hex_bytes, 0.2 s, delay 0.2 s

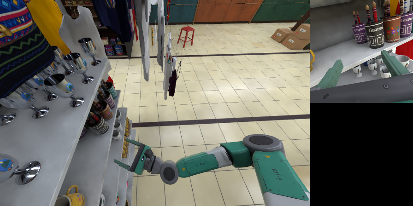R -148 517 105, -93 5 36, 36 0 93, 87. Base. Camera 1601, 0 81 59, 100 0 0

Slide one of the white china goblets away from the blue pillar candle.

73180080C80080080036A800800800
